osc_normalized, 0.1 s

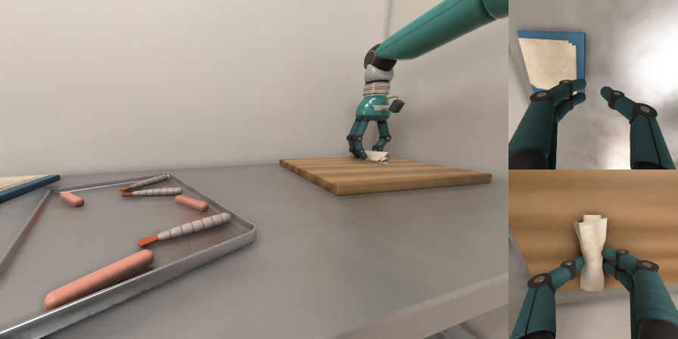R 605 -490 888, 0 2 -100, 10 99 2, 24, tips 0 -21 145, 12 20 146, -12 21 147. L 495 318 934, 24 -1 -97, -97 1 -24, 21, tips 0 20 145, 12 -18 146, -12 -18 146. Base. Head -18 12. Camera 184 -29 958, 93 -30 -21, -31 -95 0

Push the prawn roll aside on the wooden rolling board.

[0.000, 0.000, 0.000, 0.000, 0.000, 0.000, 0.66, 0.000, 0.000, 0.000, 0.000, 0.000, 0.000, 0.000, 0.000, 0.000, 0.000, 0.000, 0.000, 0.000, 0.000, 0.000, 0.66, 0.000, 0.000, 0.000, 0.000, 0.000, 0.000, 0.000, 0.000, 0.000, 0.000, 0.000, 0.000, 0.000, 0.000]
